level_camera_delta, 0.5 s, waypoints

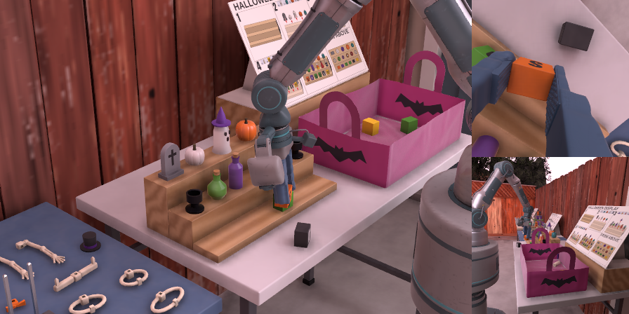R 98 766 1383, 13 99 -2, -29 2 -96, 38. Base. Camera 861, 0 43 90, 100 1 0

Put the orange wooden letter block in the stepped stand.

R388510441496541498489 B500500500
